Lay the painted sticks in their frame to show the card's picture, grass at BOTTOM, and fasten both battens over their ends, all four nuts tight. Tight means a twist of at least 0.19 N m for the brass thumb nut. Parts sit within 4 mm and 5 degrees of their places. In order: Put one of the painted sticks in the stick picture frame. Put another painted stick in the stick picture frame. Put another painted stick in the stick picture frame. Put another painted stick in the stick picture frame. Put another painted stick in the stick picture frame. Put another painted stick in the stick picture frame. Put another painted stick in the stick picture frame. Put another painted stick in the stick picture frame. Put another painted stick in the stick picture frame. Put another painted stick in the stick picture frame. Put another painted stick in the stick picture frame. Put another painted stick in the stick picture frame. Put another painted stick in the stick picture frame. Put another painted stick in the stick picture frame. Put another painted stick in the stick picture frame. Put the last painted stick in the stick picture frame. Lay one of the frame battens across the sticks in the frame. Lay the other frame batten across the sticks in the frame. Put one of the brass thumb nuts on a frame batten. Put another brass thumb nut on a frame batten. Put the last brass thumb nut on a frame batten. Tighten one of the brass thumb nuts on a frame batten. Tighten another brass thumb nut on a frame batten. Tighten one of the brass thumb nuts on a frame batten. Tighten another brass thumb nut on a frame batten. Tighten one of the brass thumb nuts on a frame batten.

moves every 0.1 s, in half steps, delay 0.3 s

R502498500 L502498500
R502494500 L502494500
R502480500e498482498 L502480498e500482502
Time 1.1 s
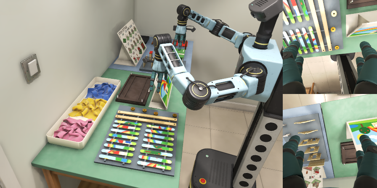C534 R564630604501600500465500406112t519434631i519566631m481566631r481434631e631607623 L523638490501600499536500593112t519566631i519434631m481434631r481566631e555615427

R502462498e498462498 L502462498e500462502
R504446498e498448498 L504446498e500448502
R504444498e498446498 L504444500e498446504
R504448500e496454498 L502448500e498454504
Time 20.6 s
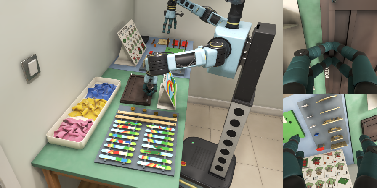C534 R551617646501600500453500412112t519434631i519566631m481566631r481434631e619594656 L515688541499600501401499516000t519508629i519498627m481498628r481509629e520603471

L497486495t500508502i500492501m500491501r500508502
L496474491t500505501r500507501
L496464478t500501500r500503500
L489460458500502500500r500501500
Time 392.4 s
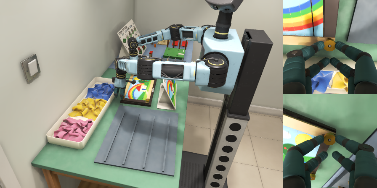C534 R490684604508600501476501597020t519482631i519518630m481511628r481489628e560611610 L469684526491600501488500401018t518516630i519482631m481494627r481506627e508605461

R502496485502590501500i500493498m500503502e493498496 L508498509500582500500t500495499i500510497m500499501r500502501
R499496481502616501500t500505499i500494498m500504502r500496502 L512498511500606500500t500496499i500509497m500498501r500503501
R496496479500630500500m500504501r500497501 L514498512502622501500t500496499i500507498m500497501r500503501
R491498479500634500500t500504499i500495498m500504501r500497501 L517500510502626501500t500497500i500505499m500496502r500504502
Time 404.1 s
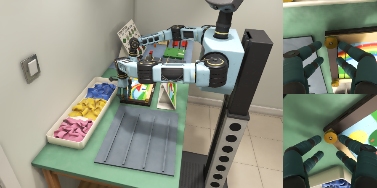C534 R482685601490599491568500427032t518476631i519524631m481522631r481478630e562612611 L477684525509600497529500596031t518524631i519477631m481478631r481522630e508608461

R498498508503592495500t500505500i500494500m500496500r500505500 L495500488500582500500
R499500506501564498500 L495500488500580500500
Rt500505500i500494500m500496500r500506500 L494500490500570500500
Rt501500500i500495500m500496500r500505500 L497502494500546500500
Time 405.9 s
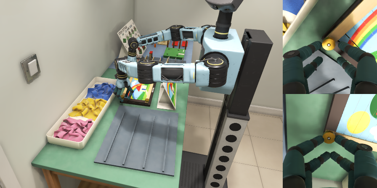C534 R481685603492600499512500401018t518482630i519516631m481507627r481494627e561612610 L475685523505600492585500553031t518523631i519477631m481477631r481523631e508609461

Rr500507497 L499498497
L497500498t500494500i500506500m500505500r500494500
L498500499t500497499i500503499m500503499r500496499
Lt500490497i500516495m500515495r500484495
Lt500495500i500505500m500504500r500495500
Lt500502501i500498501
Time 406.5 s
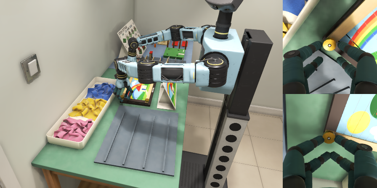C534 R481685603492600499512500401018t518482630i519516630m481507627r481495626e561612610 L474685523505600492585500553026t518521631i519479631m481479631r481521631e508609462

Lm500499503r500500502
Lm500501502r500499501
Lm500503501
L502498497502504501500t500489497i500516495m500513495r500487495
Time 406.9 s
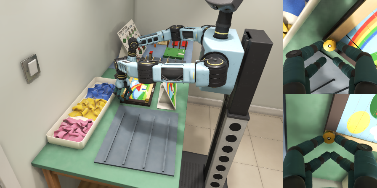C534 R481685603492600499512500401018t518482630i519516630m481507627r481495627e561612610 L474685523505600492585500553024t518520631i519480631m481484630r481515631e509609462

L500498496502518501500t500495500i500505500m500502500r500499500
L496498495500536500500t500498500i500499500
L494496494500548500500t500492497i500514495m500510496r500492496
L496498495500552500500t500483492i500528486m500524487r500477487
L497498494500552500500t500478489i500534481m500530480r500471481
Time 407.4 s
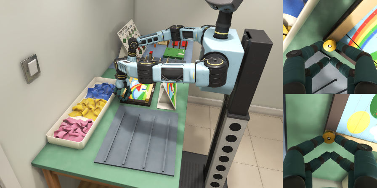C534 R481685603492600499512500401018t518482630i519516630m481507627r481495627e561612610 L474685523505600492587500550021t518518631i519481631m481492629r481508629e508609461

L497498494500552500500t500480491i500531483m500524484r500476485
R504496498 L496496495502552501500t500486494i500524489m500517490r500483491
L496496495502550501500t500489497i500520492m500513494r500487494
L498496496502534501500t500487495i500523490m500516491r500484492
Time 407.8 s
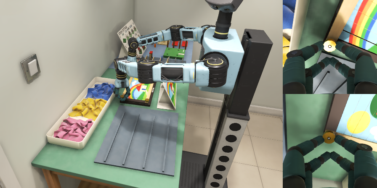C534 R481685603492600499512500401018t518482630i519516630m481507627r481495627e561612610 L473685522502600491598500521017t518516630i519483630m481495628r481505628e508609462

L499496497500516500500t500485494i500527487m500519489r500481489
Lt500483492i500529485m500522486r500479487
Lt499481492i500530484m500523485r500477486
Lt499482492i500529485m500522486r500478486
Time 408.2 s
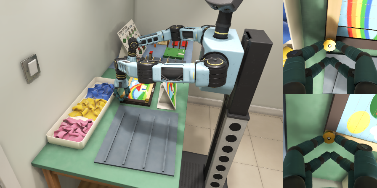C534 R481685603492600499512500401018t518482630i519516630m481507627r481495627e561612610 L472685522499600491600500490017t519516630i519483631m481495629r481505628e508608461

Lr500479487
Lt499483493i501528486
hold
Li501528486m500521487r500480488
Rt501512496i499481492m500493497r500506497
hold
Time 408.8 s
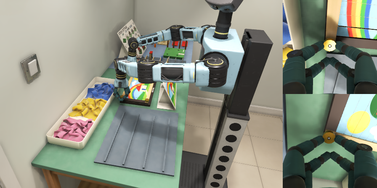C534 R481685603492600499512500401018t518482630i519516630m481507627r481495627e561612610 L472685522499600491599500490017t519516630i519483631m481495629r481505628e508608462

Lt500484493i501527486
Li501527486
Li501527486
L502496497500512500500i501527486
L499496497500532500500
L497496501502548501500
L497496501502556501500i501528486
L497496501502548501500i501528486
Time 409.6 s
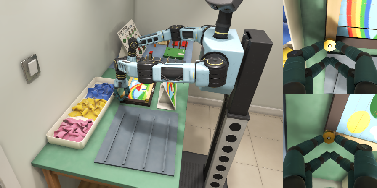C534 R481685603492600499512500401018t519482630i519516630m481507627r481495627e561612610 L472685522499600491599500488017t519516630i519483631m481495629r481505628e508608462

Ri499482492m500494497r500505497 Li501528486
Rt500510497i500485494m500497499r500503499 L503496499500512500500i502528486
Rt500509498i500487495m500499500r500501500 L504496498i502528486
Rt500505499i500493498m500505502r500495502 Li502528486
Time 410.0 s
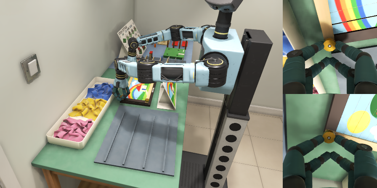C534 R481685603492600499512500401018t519482630i519516630m481507627r481495627e561612610 L470685522496600492591500459017t519516630i519483631m481495629r481505628e508608462

Rm500504501 Li502528486
Rm500504501 L502496497500512500500i502528486
Rt500505499 L498496499500532500500i502528486
L497496501500548500500i502528486
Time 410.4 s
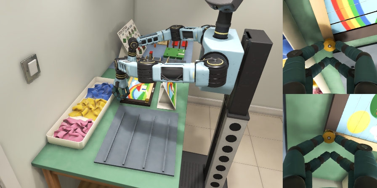C534 R481685603492600499512500401019t519482631i519516631m481508628r481494627e561612610 L470685522496600492589500455017t519516630i519483631m481495629r481505628e508608462

Rt500505498i500492497 L496498502502556501500i502528486
L498498503502548501500i502528486
Rm500499500r500501500 L500498500500530500500i503528486
Rt500506498i500491496m500498499 Li503528486
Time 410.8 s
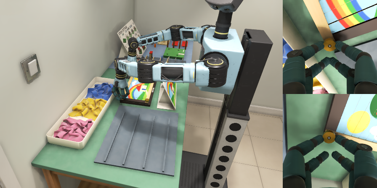C534 R481685603492600499512500401019t519481631i519517631m481511629r481490628e561612610 L470685523495600492581500442017t520516630i519483631m481495629r481505628e508608462

Rt500508498i500489496m500497499r500503499 Li503528485
Ri500488495m500496498r500504498 Li503529485
Rt500509497i500487495m500495498r500505498 Li503529485
Rt500509497 Lt498483493i503529485
